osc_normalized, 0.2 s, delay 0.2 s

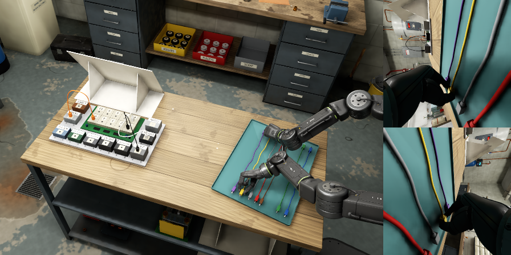R 648 -188 19, 0 -69 -72, 100 0 0, 2, tips 13 28 104, 13 49 105, 6 37 55, -8 35 49, -18 34 45. L 649 168 20, 1 69 -72, -100 1 -1, 1, tips 13 -30 104, 14 -49 105, 5 -38 53, -8 -36 47, -18 -35 43. Base. Camera 528 942 1214, 29 -61 -74, -88 -48 5

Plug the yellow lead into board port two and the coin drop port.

[-0.005, 0.026, 0.104, 0.210, -0.001, 0.000, 0.99, 0.000, 0.000, 0.000, 0.000, 0.000, 0.000, 0.000, 0.000, 0.000, 0.000, 0.000, 0.000, 0.000, 0.000, 0.000, -0.016, -0.024, 0.103, -0.210, 0.001, 0.000, 1.00, 0.000, 0.000, 0.000, 0.000, 0.000, 0.000, 0.000, 0.000, 0.000, 0.000, 0.000, 0.000, 0.000, 0.000, 0.000, 0.000, 0.000, 0.000]
